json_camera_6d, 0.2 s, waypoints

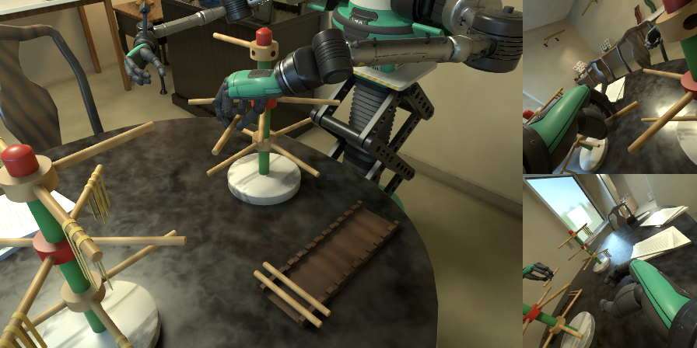R -285 -264 1006, 69 63 -37, -70 43 -57, 30, tips 15 24 124, 24 69 126, 6 69 125, -10 40 67, -21 39 59. L -50 -98 705, -34 68 65, 90 43 2, 8, tips 15 -35 124, 24 -58 126, 6 -58 125, -10 -42 56, -22 -42 51. Base. Camera 627, 0 -79 -61
{"right": {"position": [-0.285, -0.264, 1.006], "rotation": [0.195, -0.649, -0.735, -0.700, 0.433, -0.568], "gripper": 0.030, "thumb": [0.015, 0.024, 0.124], "index": [0.024, 0.069, 0.126], "middle": [0.006, 0.069, 0.125], "ring": [-0.010, 0.040, 0.067], "little": [-0.021, 0.039, 0.059]}, "left": {"position": [-0.050, -0.098, 0.705], "rotation": [0.264, -0.591, 0.762, 0.902, 0.431, 0.022], "gripper": 0.008, "thumb": [0.015, -0.035, 0.124], "index": [0.024, -0.058, 0.126], "middle": [0.006, -0.058, 0.125], "ring": [-0.010, -0.042, 0.056], "little": [-0.022, -0.042, 0.051]}, "base": [0.000, 0.000, 0.000]}

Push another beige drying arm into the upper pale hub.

{"right": {"position": [-0.285, -0.264, 1.006], "rotation": [0.195, -0.649, -0.735, -0.700, 0.433, -0.568], "gripper": 0.030, "thumb": [0.015, 0.024, 0.124], "index": [0.024, 0.069, 0.126], "middle": [0.006, 0.069, 0.126], "ring": [-0.010, 0.040, 0.067], "little": [-0.021, 0.039, 0.059]}, "left": {"position": [-0.057, -0.129, 0.711], "rotation": [0.412, -0.557, 0.721, 0.849, 0.522, -0.082], "gripper": 0.000, "thumb": [0.016, -0.043, 0.122], "index": [0.023, -0.053, 0.124], "middle": [0.006, -0.053, 0.123], "ring": [-0.010, -0.042, 0.056], "little": [-0.022, -0.042, 0.050]}, "base": [0.000, 0.000, 0.000]}
